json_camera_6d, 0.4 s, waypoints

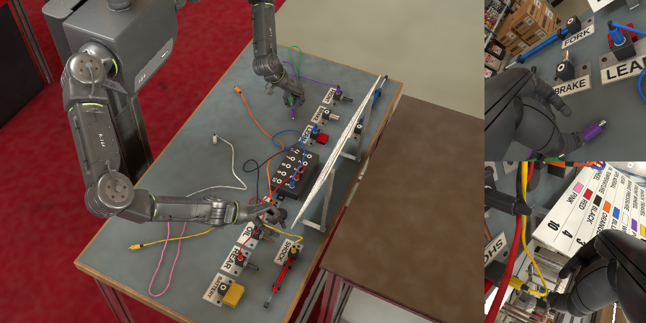R 104 190 1481, 74 68 1, 58 -64 50, 11, tips 12 23 105, 13 56 105, 6 37 62, -8 34 56, -18 33 50. L 180 -198 1856, 3 62 78, -100 2 2, 13, tips 13 -22 105, 13 -57 105, 5 -37 62, -9 -34 55, -17 -33 50. Base. Camera 1381, -3 -63 -78
{"right": {"position": [0.104, 0.190, 1.481], "rotation": [-0.342, 0.358, 0.869, 0.583, -0.644, 0.495], "gripper": 0.011, "thumb": [0.012, 0.023, 0.105], "index": [0.013, 0.056, 0.105], "middle": [0.006, 0.037, 0.062], "ring": [-0.008, 0.034, 0.056], "little": [-0.018, 0.033, 0.050]}, "left": {"position": [0.180, -0.198, 1.856], "rotation": [0.008, 0.784, -0.621, -1.000, 0.025, 0.018], "gripper": 0.013, "thumb": [0.013, -0.022, 0.105], "index": [0.013, -0.057, 0.105], "middle": [0.005, -0.037, 0.062], "ring": [-0.009, -0.034, 0.055], "little": [-0.017, -0.033, 0.050]}, "base": [0.000, 0.000, 0.000]}

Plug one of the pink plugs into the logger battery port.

{"right": {"position": [-0.050, 0.143, 1.496], "rotation": [-0.316, 0.281, 0.906, 0.714, -0.558, 0.422], "gripper": 0.010, "thumb": [0.013, 0.022, 0.105], "index": [0.013, 0.056, 0.105], "middle": [0.005, 0.037, 0.062], "ring": [-0.008, 0.034, 0.056], "little": [-0.018, 0.033, 0.050]}, "left": {"position": [0.180, -0.198, 1.856], "rotation": [0.008, 0.784, -0.621, -1.000, 0.025, 0.018], "gripper": 0.013, "thumb": [0.013, -0.021, 0.104], "index": [0.012, -0.057, 0.105], "middle": [0.005, -0.037, 0.062], "ring": [-0.009, -0.034, 0.055], "little": [-0.018, -0.033, 0.049]}, "base": [0.000, 0.000, 0.000]}
